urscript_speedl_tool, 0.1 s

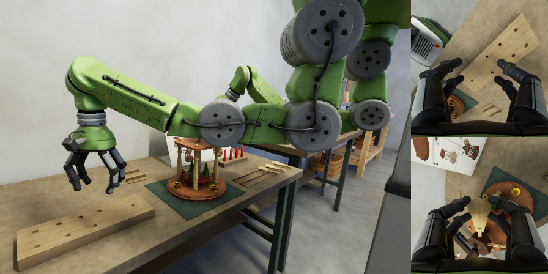R 29 152 887, -50 84 20, 78 54 -32, 29, tips 19 -23 146, 18 23 146, -18 24 146, -18 -25 146. L -257 240 472, 1 100 0, -100 1 9, 63, tips 19 39 146, 18 -39 147, -18 -39 147, -18 38 146. Base. Camera 1160, 1 22 97, 100 -5 0

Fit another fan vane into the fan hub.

speedl(in_tool([-0.007, 0.064, -0.044, 0.02, 0.38, 0.64]), a=5) # right
rq_move(226) # right
set_thumb([0.000, 0.000, 0.000]) # right
set_index([0.000, 0.000, 0.000]) # right
set_middle([0.000, 0.000, 0.000]) # right
set_ring([0.000, 0.000, 0.000]) # right
speedl(in_tool([0.000, 0.000, 0.000, 0.00, 0.00, 0.00]), a=5) # left
rq_move(129) # left
set_thumb([0.000, 0.000, 0.000]) # left
set_index([0.000, 0.000, 0.000]) # left
set_middle([0.000, 0.000, 0.000]) # left
set_ring([0.000, 0.000, 0.000]) # left
set_base([0.000, 0.000, 0.00])
